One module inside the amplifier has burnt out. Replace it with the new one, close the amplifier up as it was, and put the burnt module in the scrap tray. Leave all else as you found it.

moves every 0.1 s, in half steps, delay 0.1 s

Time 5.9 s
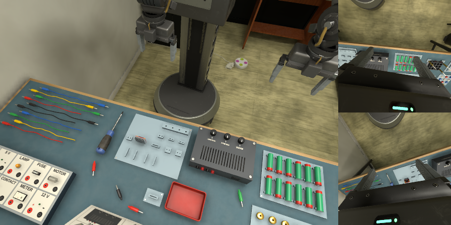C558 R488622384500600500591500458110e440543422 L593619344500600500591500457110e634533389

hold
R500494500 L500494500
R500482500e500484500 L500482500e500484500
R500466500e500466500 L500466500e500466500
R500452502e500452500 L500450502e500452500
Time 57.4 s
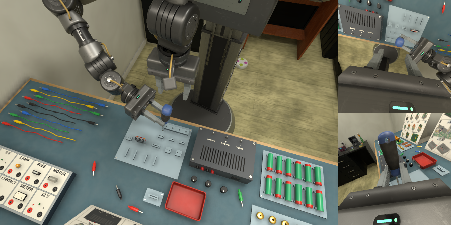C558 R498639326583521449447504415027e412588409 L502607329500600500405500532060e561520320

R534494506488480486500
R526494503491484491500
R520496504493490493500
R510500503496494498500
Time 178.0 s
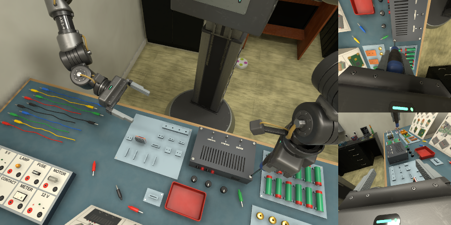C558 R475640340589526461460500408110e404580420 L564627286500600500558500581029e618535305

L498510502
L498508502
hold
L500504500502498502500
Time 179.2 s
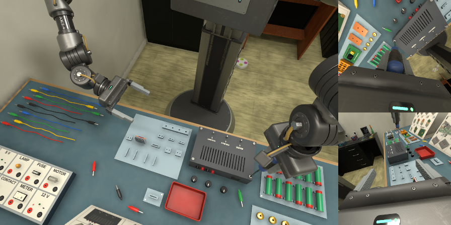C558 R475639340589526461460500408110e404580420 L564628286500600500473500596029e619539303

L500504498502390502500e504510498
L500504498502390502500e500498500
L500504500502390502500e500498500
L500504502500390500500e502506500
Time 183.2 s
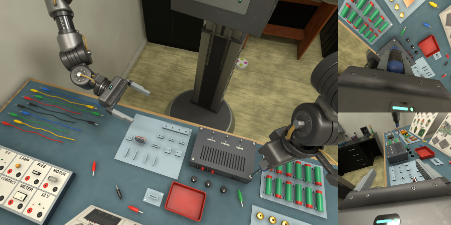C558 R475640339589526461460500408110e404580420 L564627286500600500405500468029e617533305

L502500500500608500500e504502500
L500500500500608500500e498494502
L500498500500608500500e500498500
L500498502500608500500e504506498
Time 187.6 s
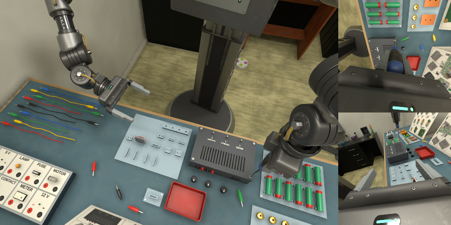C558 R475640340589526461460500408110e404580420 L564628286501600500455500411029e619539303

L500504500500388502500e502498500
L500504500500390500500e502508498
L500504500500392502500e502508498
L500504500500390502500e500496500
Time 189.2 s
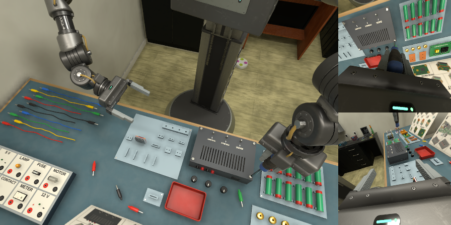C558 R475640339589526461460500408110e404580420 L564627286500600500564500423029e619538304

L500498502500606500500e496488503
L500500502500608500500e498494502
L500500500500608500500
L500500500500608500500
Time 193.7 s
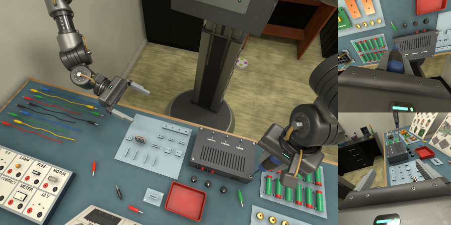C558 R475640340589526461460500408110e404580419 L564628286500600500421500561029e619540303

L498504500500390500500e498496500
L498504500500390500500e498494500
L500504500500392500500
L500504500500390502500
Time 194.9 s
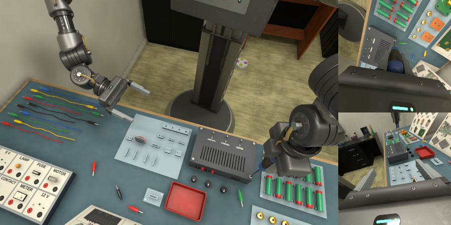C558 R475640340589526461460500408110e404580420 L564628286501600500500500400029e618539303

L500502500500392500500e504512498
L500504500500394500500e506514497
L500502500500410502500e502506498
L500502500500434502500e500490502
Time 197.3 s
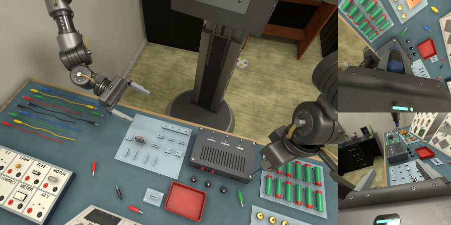C558 R475640340589526461460500408110e404580420 L564627286500600500405500468029e618533305

L500498500500610500500e502504498
L500498502500608500500
L502500500500606500500
L500500500500608500500
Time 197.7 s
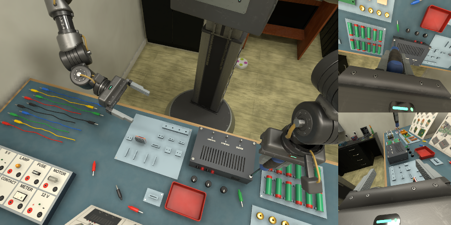C558 R475640340589526461460500408110e404580419 L564626287500600500408500540029e618533305

L500500500500610500500e502506500
L498500500500608500500e502504500
L500500500500608500500e500498502
L500498500500608500500e498494502
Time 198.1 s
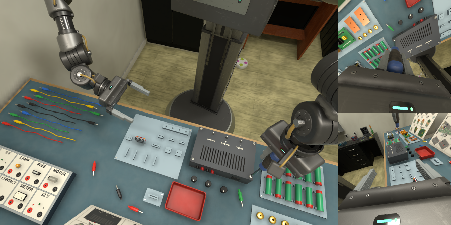C558 R475640340589526461460500408110e404580420 L564627287500600500460500591029e617534305

L502500502500608500500
L500500500500606500500e504510497
L500498500500588500500e504510497
L500498500500566500500
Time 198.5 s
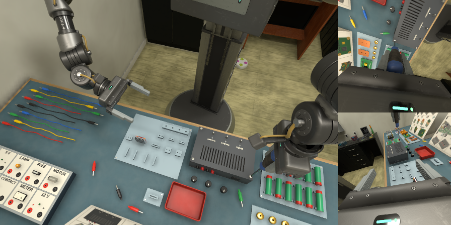C558 R475640340589526461460500408110e404580420 L564627287500600500531500595029e617533305

L500500500500536500500
hold
L500500502500502500500
hold
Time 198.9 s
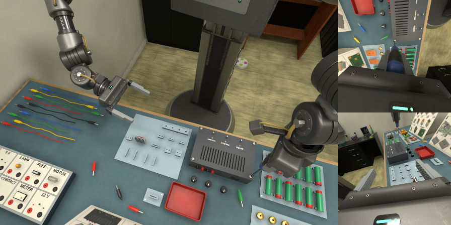C558 R475640339589526461460500408110e404580420 L564627286500600500558500582029e617534305

hold
L500502500
L500504500
L500508500
L502508500
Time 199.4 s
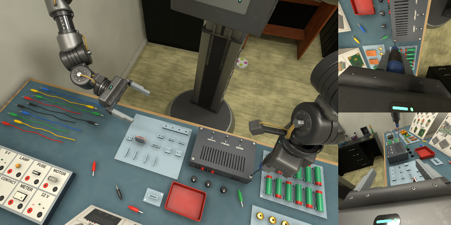C558 R475640340589526461460500408110e404580420 L564627286500600500558500581029e617534305

hold
L500502502500498500500
L500502500500480500500
L500502500502456500500
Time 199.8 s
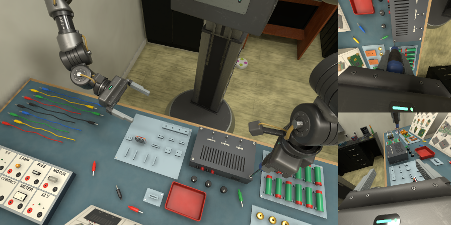C558 R475640340589526461460500408110e404580420 L564628287500600500558500582029e617535304

L500502498502424502500
L500502500500402500500
L500502500500392500500e504512497
L500502500500386500500e504510498
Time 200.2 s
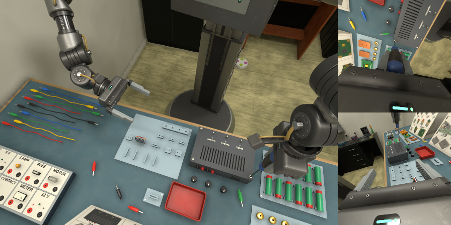C558 R475640340589526461460500408110e404580420 L564628286500600500517500598029e618537304

L500504500500386502500e506512499
L500504500500386502500e506514497
L500504500500386502500
L500504500500388500500e502504498
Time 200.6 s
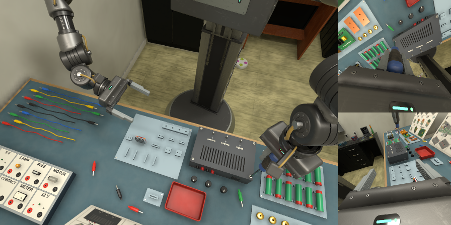C558 R475640340589526461460500408110e404580420 L564628286500600500452500588029e619539304

L500504500500390500500e500496502
L500504500500388500500e500498502
L500504500500388500500e502508498
L500504500502388502500e502508498
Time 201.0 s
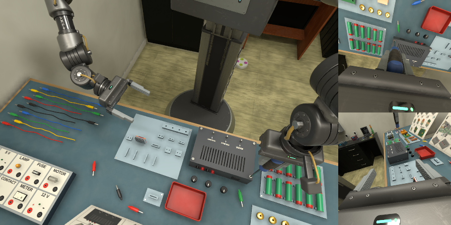C558 R475640340589526461460500408110e404580420 L564628287500600500402500520029e619539304

L500504498502388502500e500496500
L500504500500390500500e500498500
L500504500500410500500e500504500
L498504500500432500500
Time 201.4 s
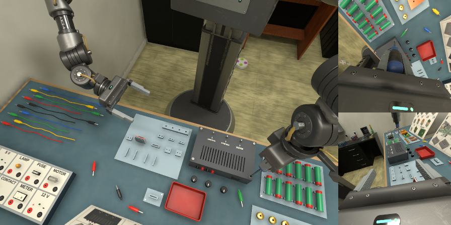C558 R475639340589526461460500408110e404580419 L564628286500600500415500448029e619539303

L498500498500462500500
L498496498
L498492498
L498488500
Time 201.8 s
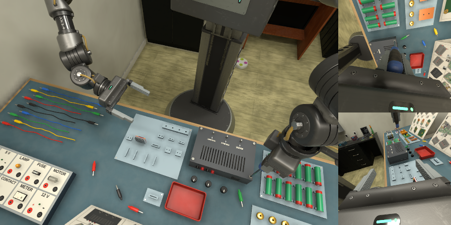C558 R475640340589526461460500408110e404580420 L564628286501600500436500423029e619539303

hold
hold
hold
hold
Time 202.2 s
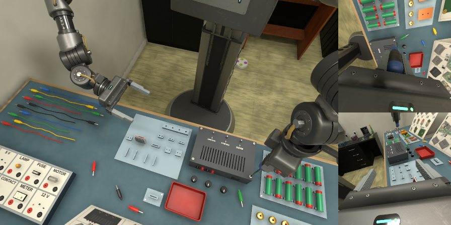C558 R475640340589526461460500408110e404580420 L564627286500600500436500423029e619539304

hold
hold
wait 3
L500494500500508500500
L500488500500516500500
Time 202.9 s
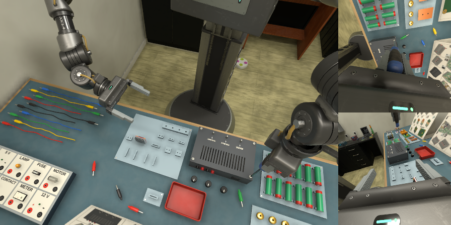C558 R475640340589526461460500408110e404580420 L564627286500600500435500424029e619539304

L500484500500526500500
L502482502500534500500
L503484506500538500500
L503486508500538500500
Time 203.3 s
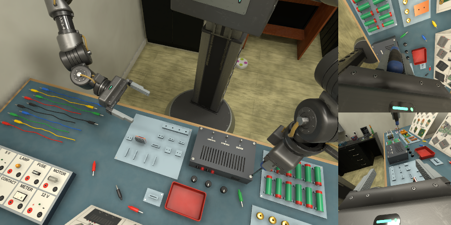C558 R475640340589526461460500408110e404580420 L564624286500600500422500437029e619537304

L503490510502538500500
L505496513502538500500
L506498517500538500500e507490505
L506500519500538500500e507488505
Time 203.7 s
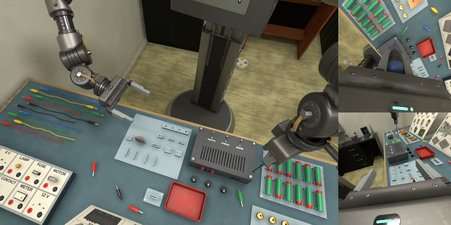C558 R475640340589526461460500408110e404580420 L565622288500600500408500460029e620535305

L504498521500538500500
L506498521500540500500
L506500521500538500500
L506500521500538500500
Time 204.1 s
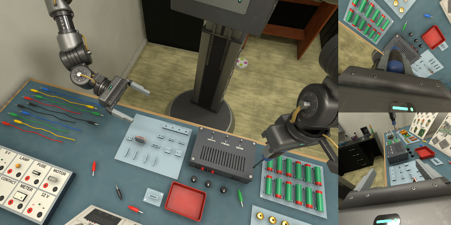C558 R475640340589526461460500408110e404580420 L566622292500600500401500486029e622534306

L506500519500538500500
L508500519500540500500
L508498519500538500500
L508498521500538500500
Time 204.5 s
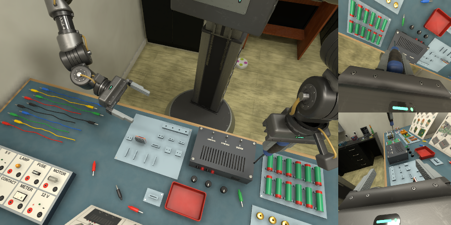C558 R475640340589526461460500408110e404580420 L567622296500600500401500512029e624534306

L506498519500538500500
L506500519500538500500e505492505
L506500519502538500500
L506500521502540500500
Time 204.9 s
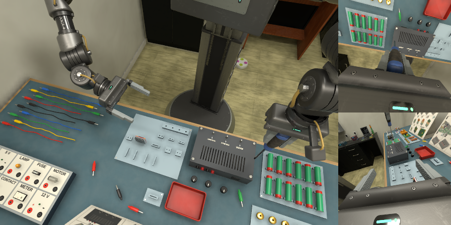C558 R475640340589526461460500408110e404580420 L568622300500600500407500537029e625533307

L506498519500538500500
L504498519500538500500
L504498519500538500500
L506500521500540500500
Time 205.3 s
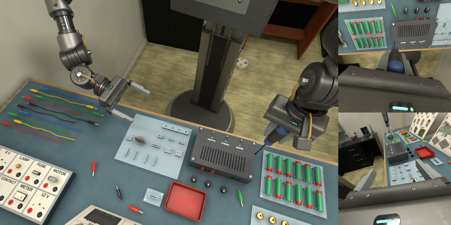C558 R475640340589526461460500408110e404580420 L569622303500600500418500557029e626532307

L506498519500538500500
L506498519500538500500
L506498519500538500500e503492504
L506500519500538500500e503492504
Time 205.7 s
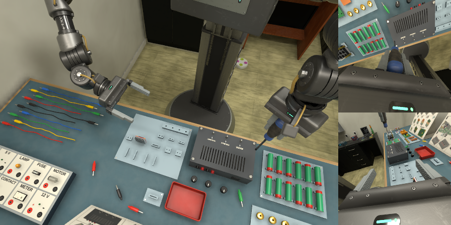C558 R475640340589526461460500408110e404580420 L571622307500600500439500579029e628532308

L506500521500538500500
L508500519500538500500
L508498519500538500500
L506498519502538500500
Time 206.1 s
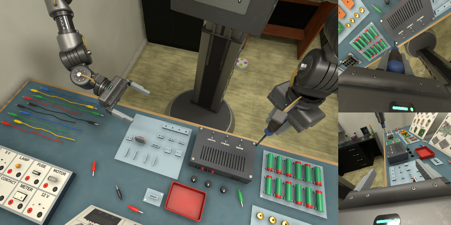C558 R475640340589526461460500408110e404580420 L572622311500600500462500593029e629531309

L504500519502538500500
L504502517500538500500
L505506513500538500500
L503510510500538500500
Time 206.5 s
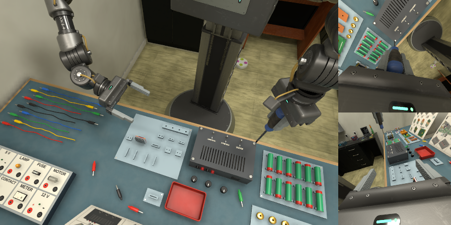C558 R475640340589526461460500408110e404580420 L573622314500600500487500599029e630531309

L501514506500538500500e494502497
L500514504500538500500
L500514502500534500500
L502514502500528500500
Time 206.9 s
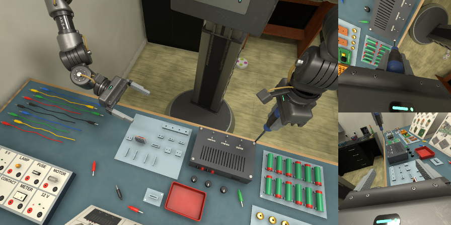C558 R475640340589526461460500408110e404580420 L573625315500600500514500599029e629532308

L502510502500520500500
L502508500500516500500
hold
hold
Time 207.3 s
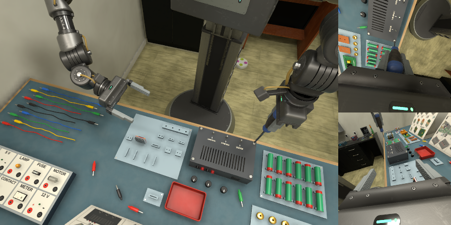C558 R475640340589526461460500408110e404580420 L573627315500600500527500596029e629534307

hold
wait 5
L500504502
L500506502
L500508500
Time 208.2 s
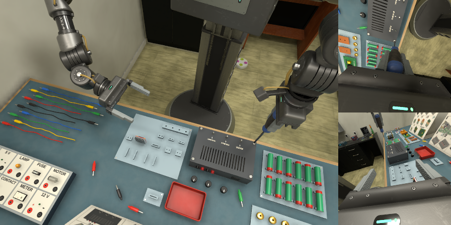C558 R475640340589526461460500408110e404580420 L573628316500600500527500596029e629534307

L500508498
hold
L498504500500498502500
L498504500500480502500
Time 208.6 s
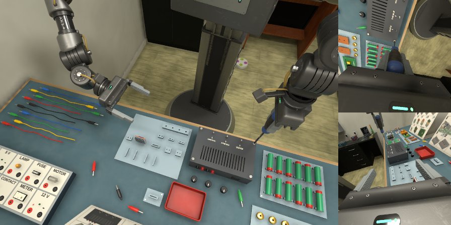C558 R475640340589526461460500408110e404580420 L573629315501600500528500596029e628535307

L498504500500456502500
L498504500500426502500e500500500
L500504500500406502500e502498500
L500504500500394502500e502500500
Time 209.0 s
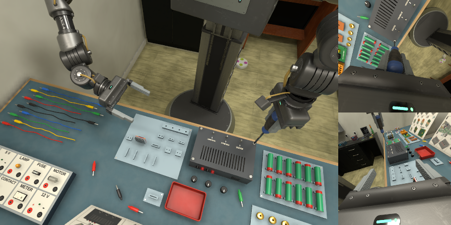C558 R475640340589526461460500408110e404580420 L573629315501600500493500600029e628535307

L500504500500390502500e504504500
L500504500502390502500e504504500
L500504498502388502500e502504502
L500504500500388502500e502504500
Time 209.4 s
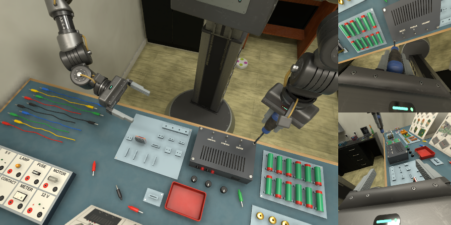C558 R475640340589526461460500408110e404580419 L573629315500600500435501576029e628535307

L500504500500390500500e502504500
L498504500500388500500e500504500
L498504500500390502500e502502500
L500504500500388502500e502502500
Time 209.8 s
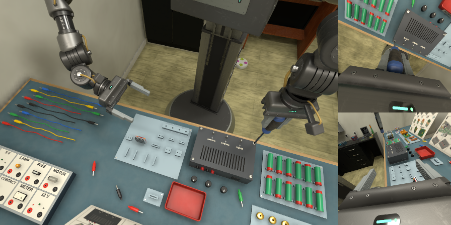C558 R475640340589526461460500408110e404580420 L573629315501600500400501501029e628535307

L500504500500390502500e502502498
L500504500500390502500e502504498
L498504500500390502500e502504500
L498504500500390502500e502504500
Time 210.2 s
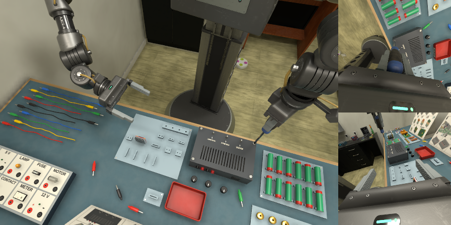C558 R475640340589526461460500408110e404580419 L574629316500600500426500433029e628534307

L498504500502390502500e502502500
L500504500500388502500e502502500
L500504500500388502500e502504500
L500504500500390502500e504504500
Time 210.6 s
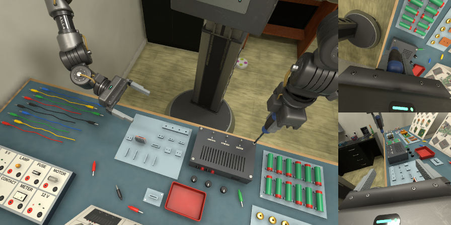C558 R475640340589526461460500408110e404580419 L574629316501600500491500400029e628534307

L498504500502394502500e502504500
L498504500500410502500
L498504500500434502500
L498500500500462502500
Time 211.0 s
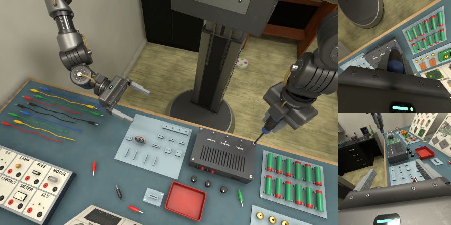C558 R475640340589526461460500408110e404580420 L573629316501600500554499416029e627534307

L498494498
L498490498
L500488500500502502500
L502492502500520500500
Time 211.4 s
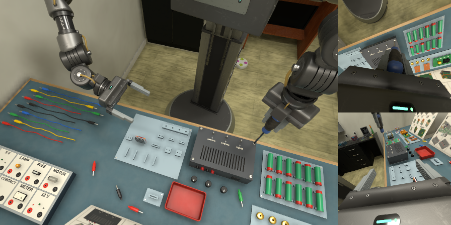C558 R475640339589526461460500408110e404580420 L573628315500600500563500422029e628534307

L502496500500542500500
L500498500500572500500e498498500
L500500500500594500500e498496500
L500500500500606500500e496496500
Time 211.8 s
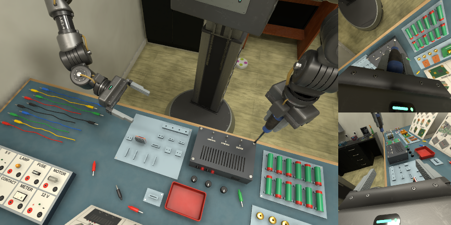C558 R475640340589526461460500408110e404580420 L573627315500600500532500405029e629534308

L500502500500606500500e498502500
L500500502500608500500e500502500
L500500502500610500500e500502502
L500498500498610500500e500500502
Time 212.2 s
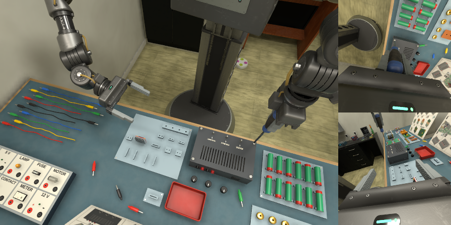C558 R475640340589526461460500408110e404580419 L573627315500600500461500408029e629534307

L502500500498608500500
L500498500500608500500
L500498500500608500500e500498500
L500498498500610500500e498496500
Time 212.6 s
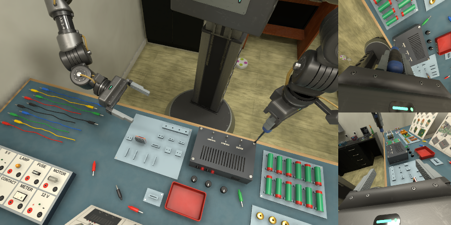C558 R475640340589526461460500408110e404580420 L573627315500600500409500458029e629534308

L500498498500610500500e500496500
L500500500500608500500
L500500502500608500500
L500500502500608500500e500500500
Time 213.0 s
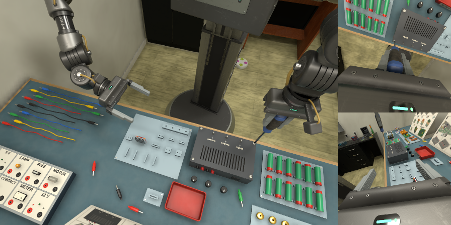C558 R475640340589526461460500408110e404580419 L573627315500600500405500531029e629534307

L500500502500610500500e500496502
L500500500500608500500e500498502
L500498500500608500500e502500500
L500498500500608500500e502500500
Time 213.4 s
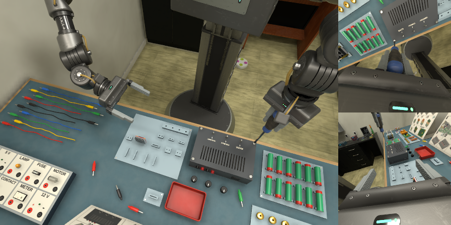C558 R475640340589526461460500408110e404580420 L573627315500600500451500587029e629534308

L500500500500608500500
L500500502500608500500
L500500502500608500500e500500500
L500500502500608500500e498498500
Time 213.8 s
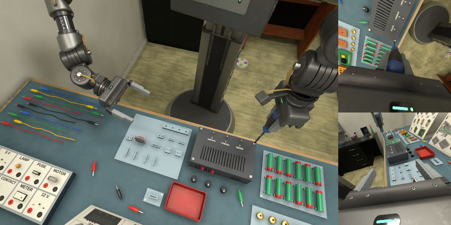C558 R475640340589526461460500408110e404580420 L573627315500600500522500598029e629534307

L500500500500606500500e498498500
L498500498500588500500
L500500498500564500500
L500500500500536500500
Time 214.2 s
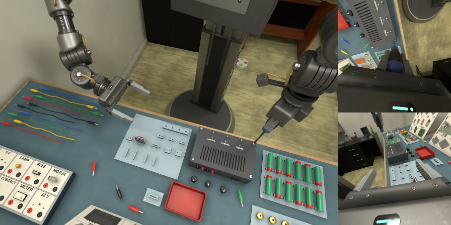C558 R475640340589526461460500408110e404580420 L573627315500600500577500564029e629534307

hold
hold
L500498500500500500500
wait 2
L500502502
